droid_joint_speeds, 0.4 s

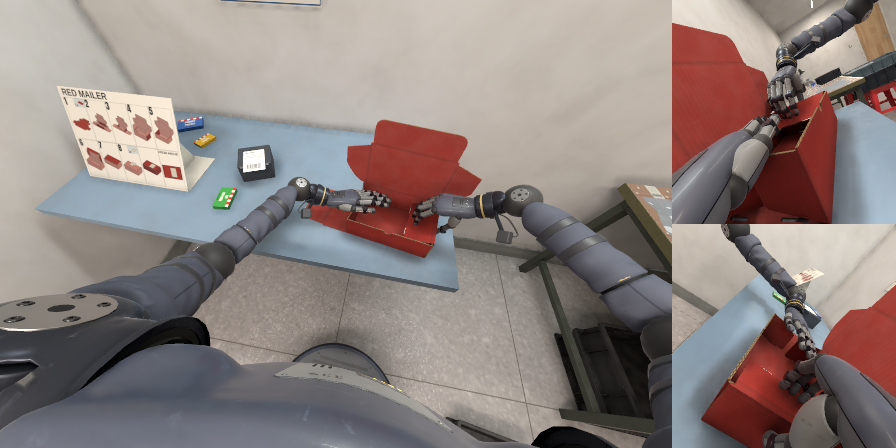R joints 52 45 -63 81 -68 56 112, 548 -155 865, 4 26 -97, 14 96 26, 52, tips 15 16 124, 21 81 125, 4 84 125, -12 78 122, -27 80 109. L joints 34 21 -35 65 105 -62 -71, 555 40 818, -6 -57 -82, -30 79 -53, 27, tips 50 -106 74, 27 -143 96, 4 -153 102, -17 -145 97, -40 -123 85. Torso joints 707. Base. Camera 118 17 1407, 56 14 -82, 24 -97 0

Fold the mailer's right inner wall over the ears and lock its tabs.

[0.05, -0.01, -0.08, 0.03, -0.14, -0.01, 0.11, 0.68, 0.000, 0.007, -0.002, 0.000, -0.005, -0.002, 0.000, -0.005, -0.002, 0.000, -0.006, 0.000, 0.000, -0.006, 0.000, 0.00, 0.00, 0.00, 0.00, 0.00, 0.00, 0.00, 0.70, 0.007, 0.005, 0.003, 0.000, 0.000, 0.000, 0.000, 0.000, 0.000, 0.000, 0.000, 0.000, 0.000, 0.000, -0.004, 0.000, 0.000, 0.000, 0.000]
